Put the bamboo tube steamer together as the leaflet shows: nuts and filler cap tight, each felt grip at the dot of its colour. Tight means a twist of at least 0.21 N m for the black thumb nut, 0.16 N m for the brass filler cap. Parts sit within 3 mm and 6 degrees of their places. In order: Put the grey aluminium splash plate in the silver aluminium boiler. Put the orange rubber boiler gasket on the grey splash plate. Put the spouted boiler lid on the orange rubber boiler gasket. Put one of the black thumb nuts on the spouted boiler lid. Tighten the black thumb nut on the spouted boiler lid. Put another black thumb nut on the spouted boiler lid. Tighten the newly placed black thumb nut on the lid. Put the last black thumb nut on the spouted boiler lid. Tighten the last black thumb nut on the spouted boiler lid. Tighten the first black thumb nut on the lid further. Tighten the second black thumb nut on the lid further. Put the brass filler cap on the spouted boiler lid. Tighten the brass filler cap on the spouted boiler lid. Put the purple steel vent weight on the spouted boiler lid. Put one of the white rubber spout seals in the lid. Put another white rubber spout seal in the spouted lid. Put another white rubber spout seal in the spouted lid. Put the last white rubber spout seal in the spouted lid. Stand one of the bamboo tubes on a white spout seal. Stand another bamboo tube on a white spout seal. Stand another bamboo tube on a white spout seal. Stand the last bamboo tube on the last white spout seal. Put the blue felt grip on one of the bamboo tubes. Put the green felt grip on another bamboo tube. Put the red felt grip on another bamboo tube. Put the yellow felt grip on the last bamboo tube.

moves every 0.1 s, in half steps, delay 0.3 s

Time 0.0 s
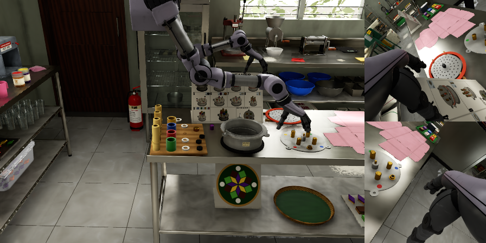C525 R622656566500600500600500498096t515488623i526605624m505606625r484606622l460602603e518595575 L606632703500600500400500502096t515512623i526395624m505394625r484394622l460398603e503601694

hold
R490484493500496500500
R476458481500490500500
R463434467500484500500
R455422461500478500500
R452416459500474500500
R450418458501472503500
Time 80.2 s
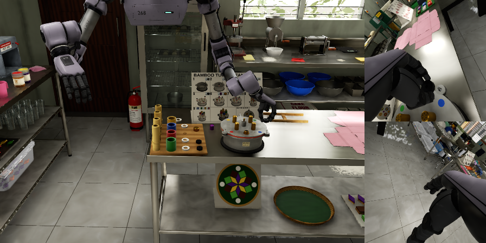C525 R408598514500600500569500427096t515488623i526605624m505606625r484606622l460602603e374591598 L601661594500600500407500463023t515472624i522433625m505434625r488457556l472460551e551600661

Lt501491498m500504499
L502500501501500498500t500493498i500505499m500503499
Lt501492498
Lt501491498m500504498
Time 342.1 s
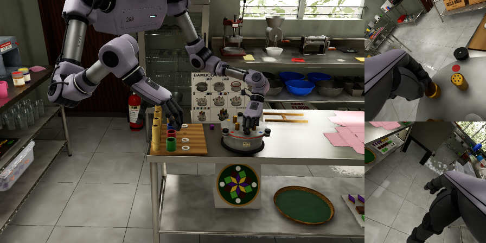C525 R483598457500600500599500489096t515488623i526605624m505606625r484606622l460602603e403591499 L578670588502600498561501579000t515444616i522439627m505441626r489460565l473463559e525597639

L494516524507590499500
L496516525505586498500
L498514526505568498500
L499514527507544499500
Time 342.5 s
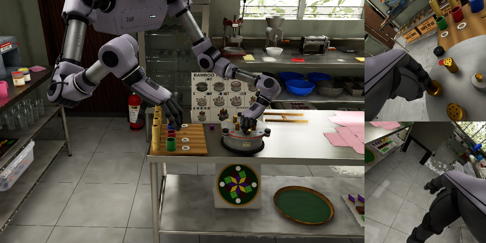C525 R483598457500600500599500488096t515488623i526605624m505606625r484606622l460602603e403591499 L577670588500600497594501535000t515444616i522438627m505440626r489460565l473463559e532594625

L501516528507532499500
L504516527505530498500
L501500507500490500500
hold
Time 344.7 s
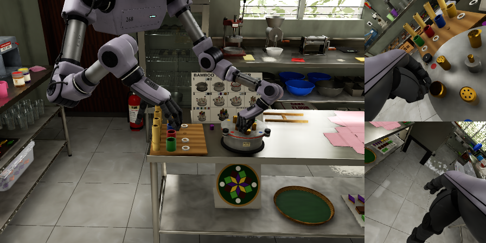C525 R482598457500600500599500489096t515488623i526605624m505606625r484606622l460602603e403591499 L575670587499600496600501497002t514452619i522436625m505435626r489460565l473463559e533591612

L515490510502468496500t502539505
L504498505500444500500t504517501
L497502501499432502500t502497500
L500500500500434500500t501489500
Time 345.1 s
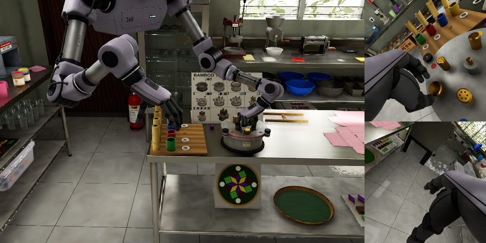C525 R483598457500600500599500489096t515488623i526605624m505606625r484606622l460602603e403591499 L577668588501600497600500509046t514487624i523426625m505426626r489460566l473463560e533593616

L500498500500458500500t499489500
L498498499497482501500
hold
L502500501
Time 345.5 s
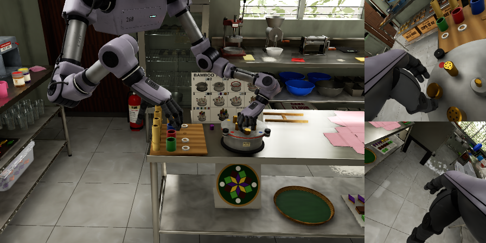C525 R483598457500600500599500489096t515488623i526605624m505606625r484606622l460602603e403591499 L577668588501600498588500547044t516485625i523426625m505426626r489460566l473463560e530595626

L501502503t500499500
L506500510500498500500
L509502518500494500500
L508506515500486500500
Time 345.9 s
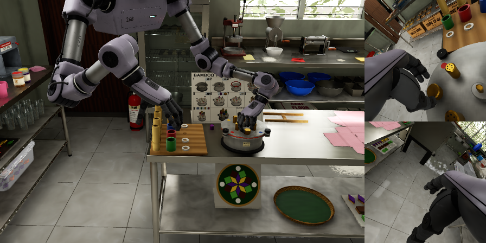C525 R483598457500600500599500489096t515488623i526605624m505606625r484606622l460602603e403591499 L576668588501600497587501550040t515481625i523426625m505426626r489460566l473463560e530596629

L502512505500474500500
L500510500501442498500
L497504501500414500500
L498500504500400500500
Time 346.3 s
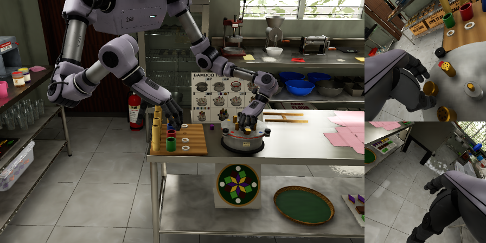C525 R483598457500600500599500489096t515488623i526605624m505606625r484606622l460602603e403591499 L578669591501600497583501556039t515480625i523426625m505426626r489460566l473463560e530595632

L500500500498396499500
L499500497498396499500
L498500499498396499500
L496500498498394499500
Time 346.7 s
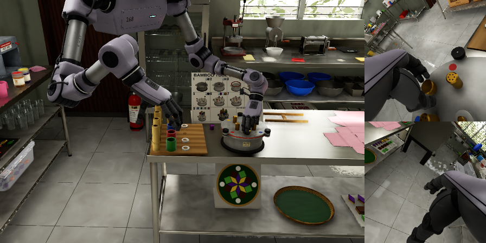C525 R483598457500600500599500489096t515488623i526605624m505606625r484606622l460602603e403591499 L578670591503600500526499596039t515480625i523426625m505426626r489460566l473463560e518598650

L498500499499396497500
L499500497499394497500
L499498497500394496500
L501498498502396496500
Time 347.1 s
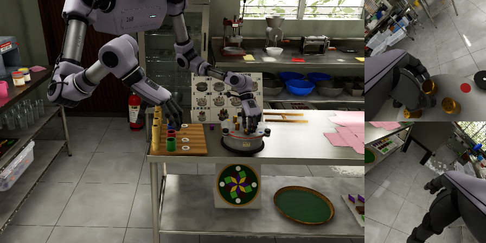C525 R483598457500600500599500489096t515488623i526605624m505606625r484606622l460602603e403591499 L578670591501600502453499588039t515480625i523426625m505426626r489460566l473463560e501602653

L499500497501396498500
L502500496501396498500
L500500496504392497500
L502498496504392497500
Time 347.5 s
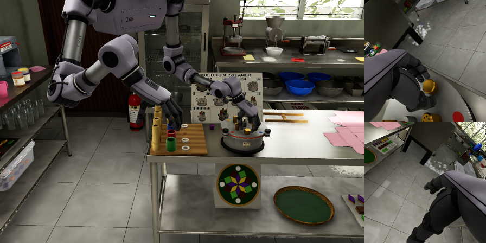C525 R483598457500600500599500489096t515488623i526605624m505606625r484606622l460602603e403591499 L578670591500600502406499533039t515480625i523426625m505426626r489460566l473463560e487605641

L501498498503394499500
L502498501503394499500
L501500503504394500500
L496502507504396502500
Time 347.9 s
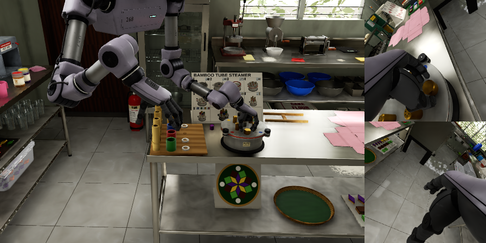C525 R483598457500600500599500489096t515488623i526605624m505606625r484606622l460602603e403591499 L578670591499600502405500467039t515480625i523426625m505426626r489460566l473463560e487606628

L502498501502394501500
L504496497500394500500
L502498501502404501500
L500498500502438501500
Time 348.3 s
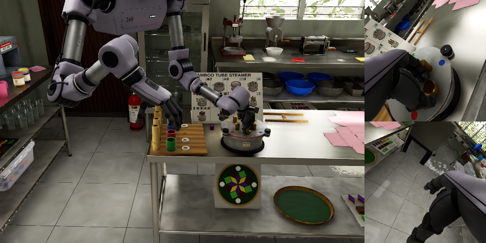C525 R483598457500600500599500489096t515488623i526605624m505606625r484606622l460602603e403591499 L578670591497600501463500407039t515480625i523426625m505426625r489460566l473463560e502603610

L501496498501476503500
hold
hold
L502500501500500500500
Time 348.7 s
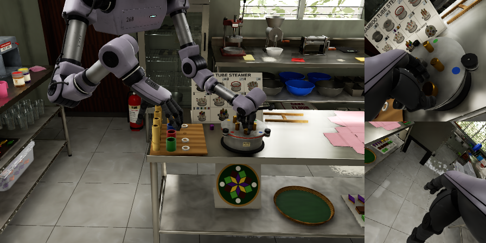C525 R483598457500600500599500489096t515488623i526605624m505606625r484606622l460602603e403591499 L578670591497600500508500400039t515480625i523426625m505426625r489460566l473463560e513598604

hold
L500504500501502498500t500496500i500504500m500504500
L499512497500504496500t500495500i500505500m500505500
L497514496498504495500t500495500i500505500m500505500
L498508499499504497500t500495500i500505500m500505500
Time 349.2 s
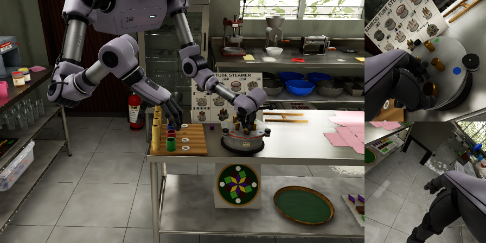C525 R483598457500600500599500489096t515488623i526605624m505606625r484606622l460602603e403591499 L578669591497600500508500400039t515480625i523426625m505426625r489460566l473463560e514598604

L500500500501512498500t500498500i500501500m500501500
L500500500501522498500t501488497i500505499m500505498r500500498l500499498
L499500502500528500500t502478493i499510497m500509496r500500497l500500497
L499500502500530500500t502475492i499512497m500510496
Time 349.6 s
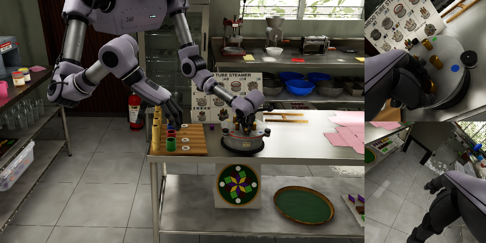C525 R483598457500600500599500489096t515488623i526605624m505606625r484606622l460602603e403591499 L578671590500600500505500400028t515476625i522432625m505432626r489460566l473463560e512599604

L501500503500532500500i499513496m500511496r500500497l500500498
L501498503500534500500t501478493r500500497l500500498
L500500500500498500500t499478493i499512497m500509497l500500498
Lr500500497l500500498
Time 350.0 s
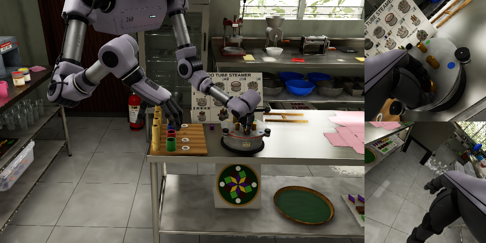C525 R483598457500600500599500489096t515488623i526605624m505606625r484606622l460602603e403591499 L578672590500600500488500401024t516473624i522433625m505434624r489460564l473463557e508600606

Lm500508497l500500498
L499500502
Lr500499497l500499498
Ll500499498
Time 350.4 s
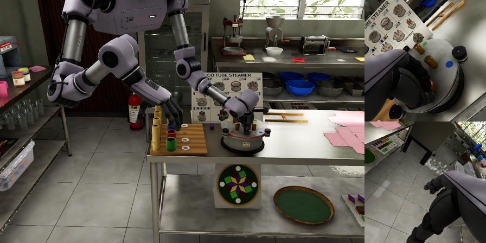C525 R483598457500600500599500489096t515488623i526605624m505606625r484606622l460602603e403591499 L578672590500600500483500401024t515473624i522433625m505435625r489460560l473462555e507601607

L500500500500502500500t501472489i499515495m500512495
L500498500500506500500t501471489r500499499l500499499
L500498500500506500500
L502498501500506500500t501471489i499516495m500513495r500499499l500499499
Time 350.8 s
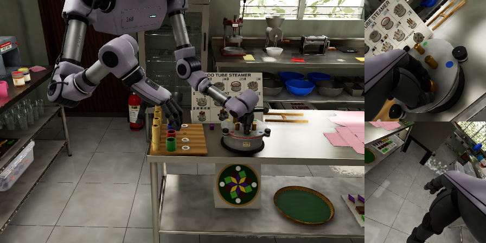C525 R483598457500600500599500489096t515488623i526605624m505606625r484606622l460602603e403591499 L578672590500600500483500401024t515473624i522433625m505435625r488459557l473462552e507601607

L502498501500506500500
L502498501500508500500
L502500501501508498500
L502500501501508498500
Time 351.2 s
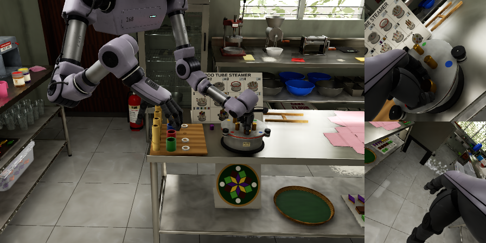C525 R483598457500600500599500489096t515488623i526605624m505606625r484606622l460602603e403591499 L578672590500600500480500402023t516473624i522433625m505435625r488458556l472461551e506601607

L500498500500510500500
L502498501500510500500
L502500501500510500500
L502500501500510500500
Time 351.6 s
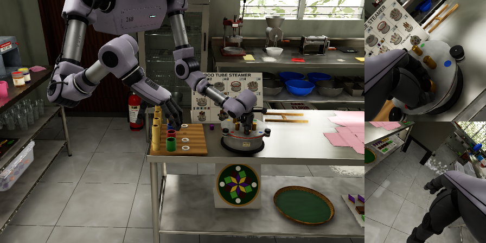C525 R483598457500600500599500489096t515488623i526605624m505606625r484606622l460602603e403591499 L578672590500600500475500403023t516473624i522433625m505435625r488457556l472460551e505602608

L502498501500510500500t499471489m500512495l500499500
L502498501500510500500
L502500501500510500500
L502500501500510500500
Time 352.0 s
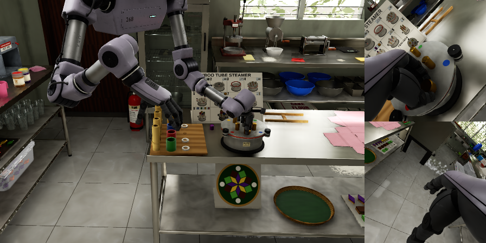C525 R483598457500600500599500489096t515488623i526605624m505606625r484606622l460602603e403591499 L578672590500600500469500405023t516473624i522433625m505435625r488457556l472460551e503602609

L503500499501510498500
L503498499501510498500
L503498499498514499500
L503498499498520499500
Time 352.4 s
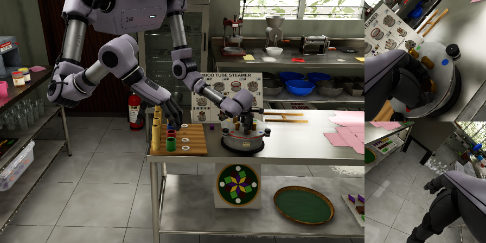C525 R483598457500600500599500489096t515488623i526605624m505606625r484606622l460602603e403591499 L577672590499600500463500407023t514472624i522433625m505435624r488457556l472460551e502602610

L503498499498520499500
L504498497500516500500
L505498498500512500500
L505498498498510499500m500509497
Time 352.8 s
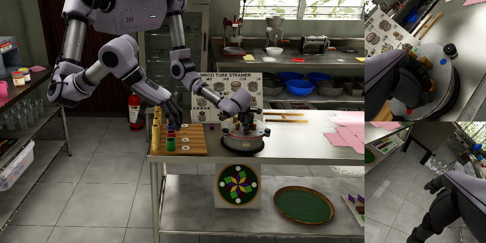C525 R483599457500600500599500489096t515488623i526605624m505606625r484606622l460602603e403591499 L577672591500600500455500411023t514472624i522433625m505436624r488457556l472460551e500603611

L505498498498510499500
L504498497498510499500
L505498496500516500500
L506498497498522499500
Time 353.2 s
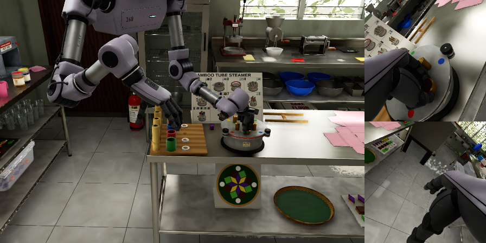C525 R483598457500600500599500489096t515488623i526605624m505606625r484606622l460602603e403591499 L577672591500600501447501415023t514473624i522433625m505437624r488457556l472460551e498604613

L506498497498522499500
L506498497498516499500
L505498496498512499500
L503498499500498500500
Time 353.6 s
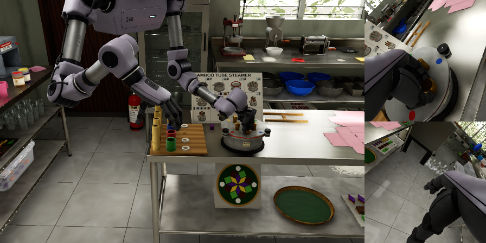C525 R483599457500600500599500489096t515488623i526605624m505606625r484606622l460602603e403591499 L577672591500600501438501421023t514472624i522433625m505437624r488457556l472460551e495604615

hold
hold
hold
hold
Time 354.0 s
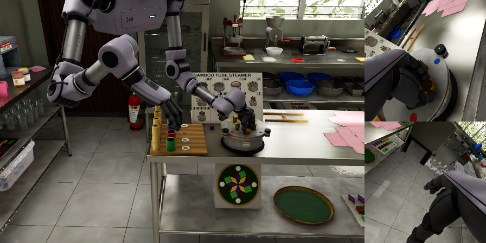C525 R483599457500600500599500489096t515488623i526605624m505606625r484606622l460602603e403591499 L577672591500600501435501424023t514472624i522433625m505437624r488457556l472460551e495605615

Lt501482495i499511497m500505498
Lt500497500i500502500m500501500
Lt500501500i500499500m500499500
hold
L501500498t500500499i500499500m500499500
Li500499500m500499500
Lt500503500i500496500m500496500
Lt501507500i501493500m500491500r500501504l500502503
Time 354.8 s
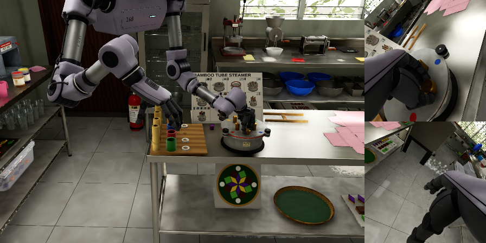C525 R483598457500600500599500489096t515488623i526605624m505606625r484606622l460602603e403591499 L577672591500600501436501423027t513475624i522431626m505435625r488457556l472460551e495605615

Lm500491500r500501505l500501504
Lt501503500i500498500m500495500r500501505l500501504
Lr500501506l500501505
Lr500501505
Lr500501504l500501504
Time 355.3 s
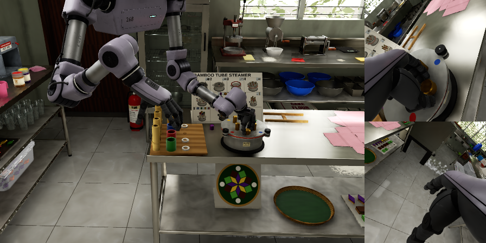C525 R483598457500600500599500489096t515488623i526605624m505606625r484606622l460602603e403591499 L577672591500600501436501423041t514482624i523425626m505426625r488458560l473461554e495605615

hold
L500496500
L500488500
L498484499500514500500
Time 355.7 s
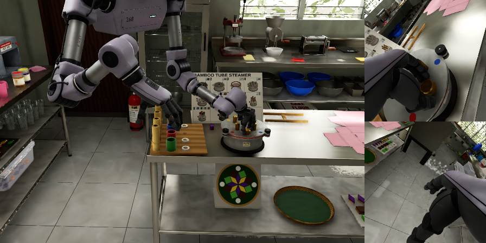C525 R483598457500600500599500489096t515488623i526605624m505606625r484606622l460602603e403591499 L577672591500600501436501423041t514481624i523426626m505426625r489460565l473462558e495605615

L500490500500550500500
L499498502500582500500
L500502504500594500500
L502500501498596499500
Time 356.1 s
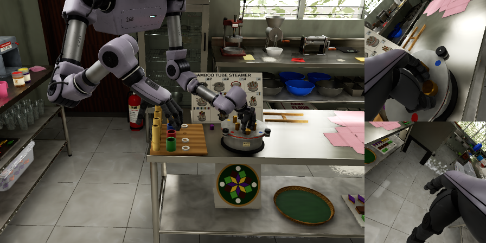C525 R483598457500600500599500489096t515488623i526605624m505606625r484606622l460602603e403591499 L578669590500600501430501429041t514481624i523426626m505426625r489460566l473462560e492605618

L503498499498598499500
L499500502498598499500
L499500502498596499500
L500500500498598499500
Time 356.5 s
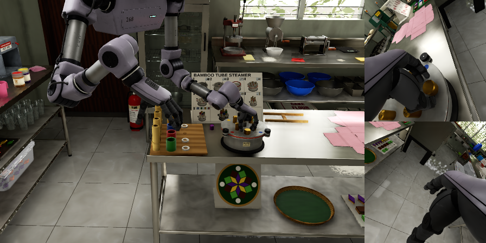C525 R483598457500600500599500489096t515488623i526605624m505606625r484606622l460602603e403591499 L578669590500600501401500488040t514481624i523426626m505426625r489460566l473462560e486606633

L500498500498598499500
L502498501497596501500
L502498501499598502500
L503492499497584501500
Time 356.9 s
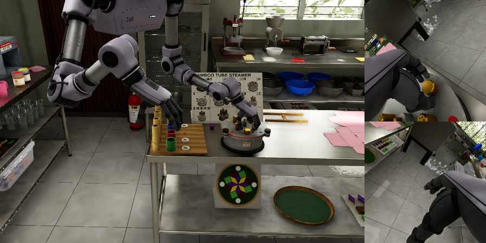C525 R483598457500600500599500489096t515488623i526605624m505606625r484606622l460602603e403591499 L577670591501600501412500547040t514481624i523426626m505426625r489460566l473462560e488605644

L501482498497548501500
L500472500
L500464500
L499454502
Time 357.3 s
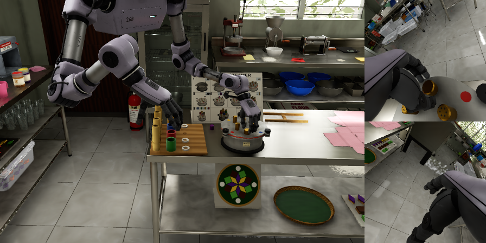C525 R483598457500600500599500489096t515488623i526605624m505606625r484606622l460602603e403591499 L578669591502600500463501593040t514481624i523426626m505426625r489460566l473462560e504601656

L501444503
L499438502
L501438498
L501448498
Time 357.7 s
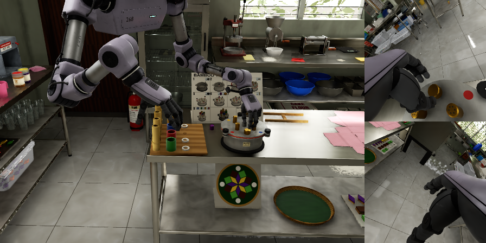C525 R483598457500600500599500489096t515488623i526605624m505606625r484606622l460602603e403591499 L577662591501600499466501594040t514481624i523426626m505426625r489460566l473462560e505600659

L500472500
hold
hold
hold
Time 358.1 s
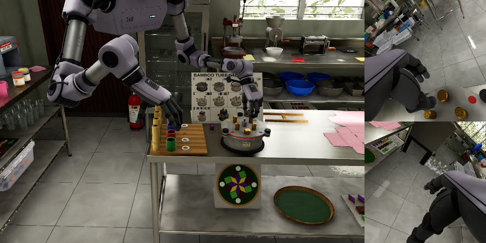C525 R483598457500600500599500489096t515488623i526605624m505606625r484606622l460602603e403591499 L578649591501600499465501594040t514481624i523426626m505426625r489460566l473462560e507597664

B501500502
B503497509
B507494521
B512490535
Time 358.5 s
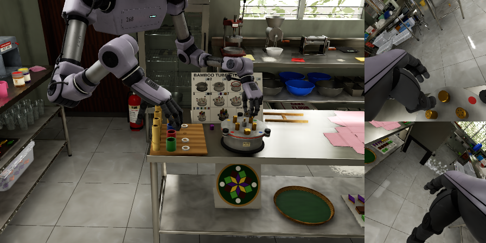C525 R483598457500600500599500489096t515488623i526605624m505606625r484606622l460602603e403591499 L577648591501600499465501594040t514481624i523426626m505426625r489460566l473462560e507597665

B517488546
B521485556
B524483566
B526481572
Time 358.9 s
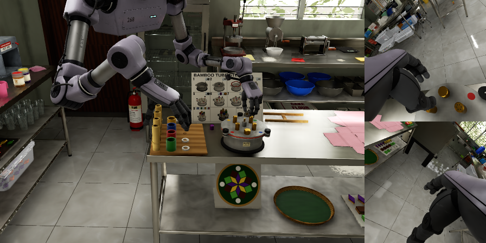C525 R494598456500600500600500496096t515488623i526605624m505606625r484606622l460602603e413591490 L578648596501600499459501591040t514481624i523426626m505426625r489460566l473462560e502597664

L500500500 B528480577
B529480578
B529480580
B528480578
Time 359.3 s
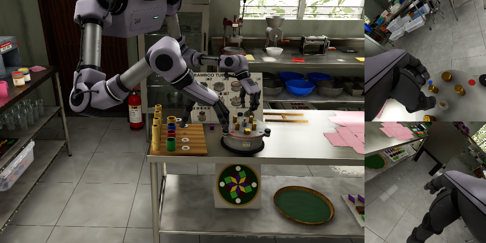C525 R519599456500600500599500513096t515488623i526605624m505606625r484606622l460602603e431591477 L579649608501600499444501583040t514481624i523426626m505426625r489460566l473462560e493597663

B527481573
B525482568
B522484560
B518487550
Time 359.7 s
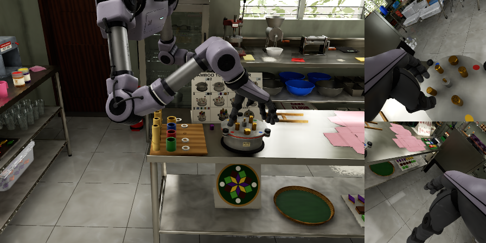C525 R556599464500600500593500537096t515488623i526605624m505606625r484606622l460602603e470591461 L576648626501600499425501566040t514481624i523426626m505426625r489460566l473462560e478597657

B513490537
B509493525
B504497513
hold
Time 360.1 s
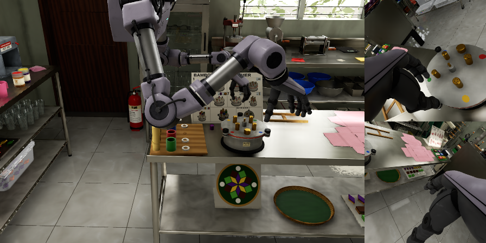C525 R579598473500600500585500552096t515488623i526605624m505606625r484606622l460602603e492591457 L572648637501600500415501553040t514481624i523426626m505426625r489460566l473462560e470597651

hold
hold
hold
hold
